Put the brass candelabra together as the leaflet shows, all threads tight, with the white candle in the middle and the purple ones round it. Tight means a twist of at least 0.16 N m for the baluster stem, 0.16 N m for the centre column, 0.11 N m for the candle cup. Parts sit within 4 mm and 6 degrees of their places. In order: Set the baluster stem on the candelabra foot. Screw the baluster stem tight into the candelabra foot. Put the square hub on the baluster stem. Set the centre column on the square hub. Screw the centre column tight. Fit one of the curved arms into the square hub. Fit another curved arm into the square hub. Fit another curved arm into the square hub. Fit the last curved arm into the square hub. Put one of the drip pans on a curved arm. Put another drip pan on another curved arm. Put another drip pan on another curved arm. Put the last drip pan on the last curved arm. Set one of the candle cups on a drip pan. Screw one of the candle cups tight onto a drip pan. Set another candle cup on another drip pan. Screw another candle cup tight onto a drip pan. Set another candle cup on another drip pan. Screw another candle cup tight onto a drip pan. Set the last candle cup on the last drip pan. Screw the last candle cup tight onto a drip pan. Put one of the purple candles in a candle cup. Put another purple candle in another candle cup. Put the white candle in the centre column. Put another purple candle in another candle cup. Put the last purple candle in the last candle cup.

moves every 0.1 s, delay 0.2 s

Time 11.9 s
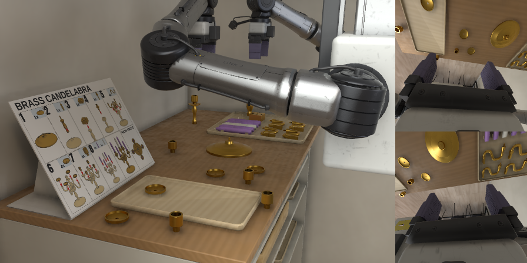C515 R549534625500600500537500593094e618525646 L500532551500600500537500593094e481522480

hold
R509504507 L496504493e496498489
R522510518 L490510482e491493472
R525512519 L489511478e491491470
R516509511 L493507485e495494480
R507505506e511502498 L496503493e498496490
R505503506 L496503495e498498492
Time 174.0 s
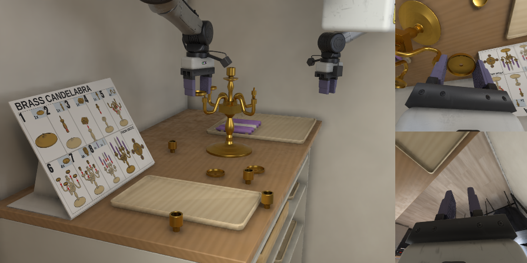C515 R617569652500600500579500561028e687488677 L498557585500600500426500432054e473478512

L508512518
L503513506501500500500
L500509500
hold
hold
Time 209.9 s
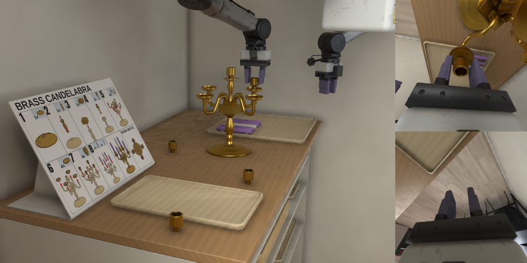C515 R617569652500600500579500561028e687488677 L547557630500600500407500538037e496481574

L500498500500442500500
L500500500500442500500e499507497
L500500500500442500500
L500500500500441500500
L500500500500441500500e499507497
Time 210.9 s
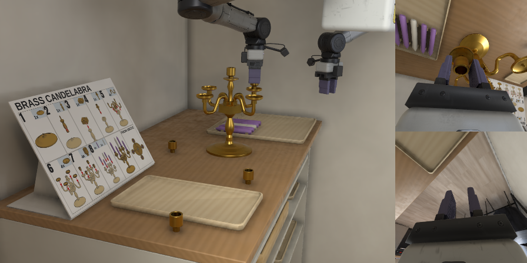C515 R617569652500600500579500561028e687488677 L547556630500600500495500400037e495488571

L500500500500441500500
L500500500500441500500e501511497
L500500500500441500500
L500500500500442500500
L500501499500442500500e501511496
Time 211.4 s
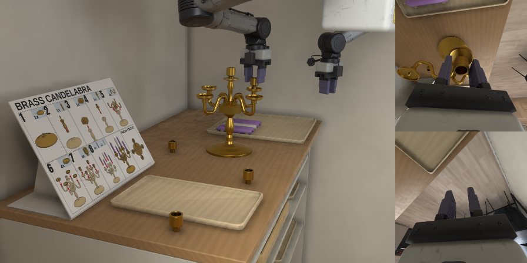C515 R617569652500600500579500561028e687488677 L547556631500600500584500446037e496493569

L500501500500442500500
L500500500500441500500
L500500500500441500500
L500500500500441500500e503513496
L500500500500442500500
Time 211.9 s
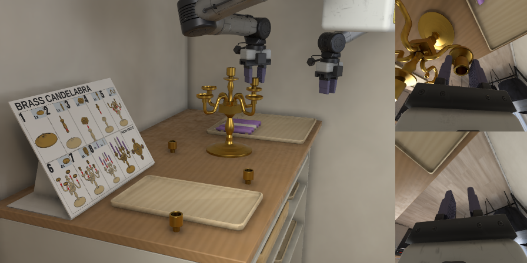C515 R617569652500600500579500561028e687488677 L547556630500600500588500547037e496500567

L500500500500442500500
L501500500500441500500e504514496
L500500500500441500500
L500500500501445500487
L500501500500465500500
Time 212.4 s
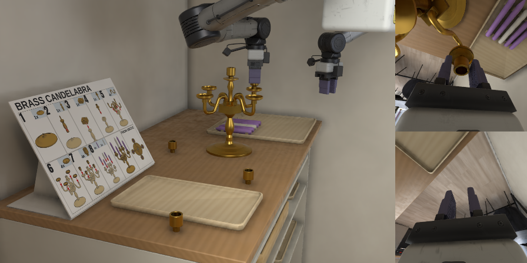C515 R617569652500600500579500561028e687488677 L547556630500600500502500600037e498507565

hold
hold
hold
hold
hold
hold
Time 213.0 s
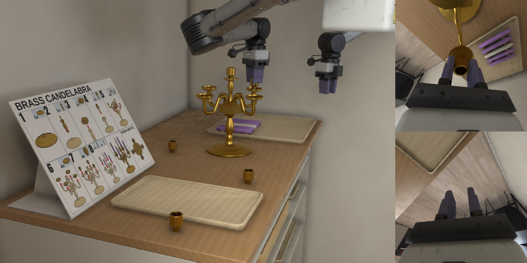C515 R617569652500600500579500561028e687488677 L547556631500600500462500592029e500512564

L500500500500523500500e496491502
L500500500500547500500
L500500500501558500500
L500500500501558500500e494483504
L500500500500559500500
L500500500500558500500
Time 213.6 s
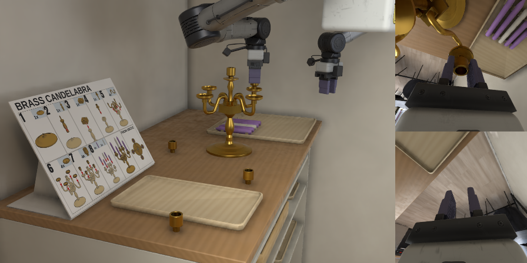C515 R617569652500600500579500561028e687488677 L547556630500600500524500597029e498507565

L500500500500559500500
L500500500501559500500e496485504
L500500500501559500500
L500500500500558500500
L500500500500559500500
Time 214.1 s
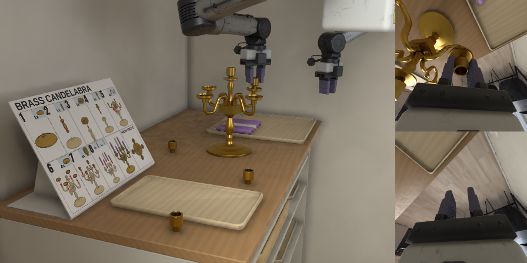C515 R617569652500600500579500561028e687488677 L547556630500600500596500527029e496499567

L500500500500559500500e498487503
L500500500500559500500
L499500500500558500500
L499500500500558500500e499487504
L499500500500559500500
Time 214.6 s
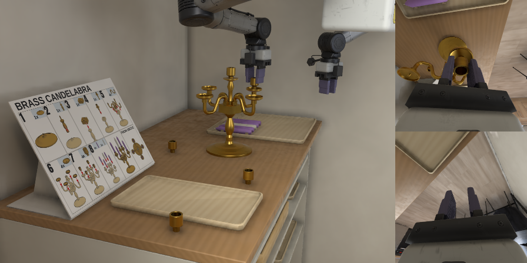C515 R617569652500600500579500561028e687488677 L547556631500600500571500429029e496493569

L499500500500559500500
L500500500500559500500
L500500500500559500500e500490503
L500500500501559500500
L500500500501559500500
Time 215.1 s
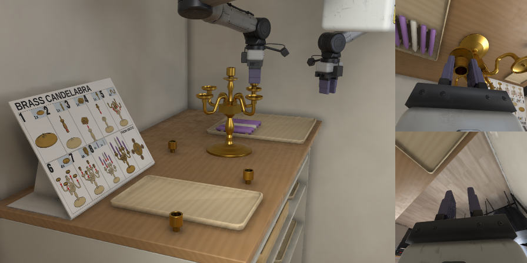C515 R617569652500600500579500561028e687488677 L547556630500600499474500404029e495488571

L500501500501558500500e501489504
L500501500501558500500
L500500500501559500500
L500500500500559500500
L500500500500555499515
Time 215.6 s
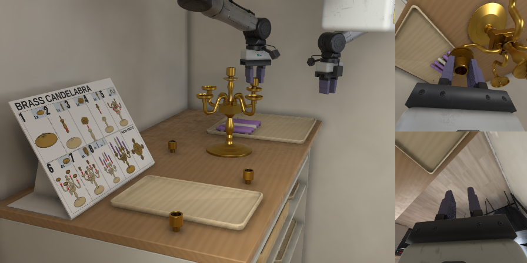C515 R617569652500600500579500561028e687488677 L547557630500600500403500476029e496482573

L500500501500535499508
L500500500501514499500
hold
L500500500
hold
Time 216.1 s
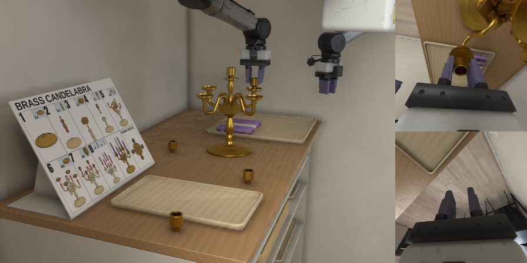C515 R617569652500600500579500561028e687488677 L547557630500600500408500538035e496481574

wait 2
L500500500500476500500e501501501
L500500500500453500500
L500500500500442500500
L500500500500442500500e500506499
L500500500500441500500
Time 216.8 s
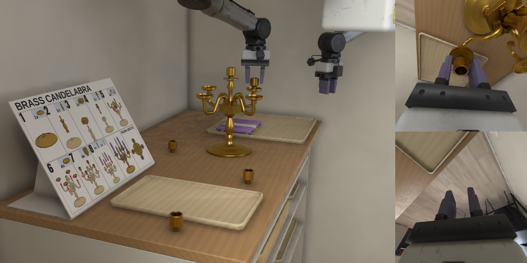C515 R617569652500600500579500561028e687488677 L547557631500600500400500506037e496481573

L500500500500441500500
L500501500499441500500
L500500500500442500500
L500500500500442500500e500506498
L500500500500442500500
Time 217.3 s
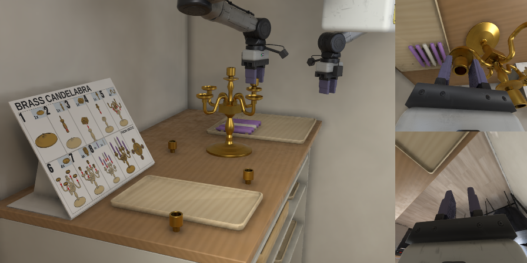C515 R617569652500600500579500561028e687488677 L547557630500600500445500416037e495486572

L500500500500441500500
L500501500500441500500
L500500500500441500500
L500500500500441500500e500510496
L500500500500442500500
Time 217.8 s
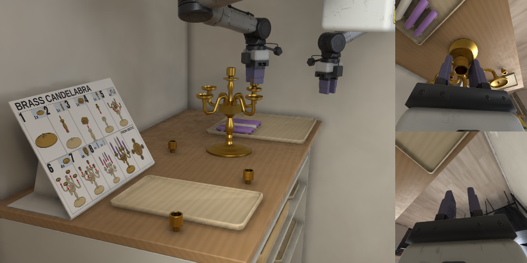C515 R617569652500600500579500561028e687488677 L547557630500600500546500411037e495491570

L500500500500441500500
L500500500500442500500e501511496
L500500500500441500500
L500500500500441500500
L500501500500442500500e502513495
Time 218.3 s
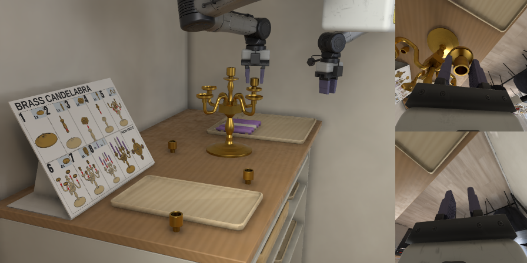C515 R617569652500600500579500561028e687488677 L547557630500600500600500496037e496497568

L500500500501442500500
L500500500500442500500
L500500500500441500500e504514496
L500500500500442500500
L500500500500441500500
